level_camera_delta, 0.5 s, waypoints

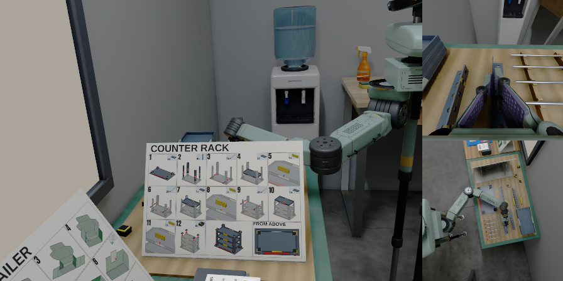R 92 586 1555, 14 57 81, 99 0 -17, 3. Base. Camera 627, -2 33 94, 100 7 0

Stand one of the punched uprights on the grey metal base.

R500475495500501500497 B500500500
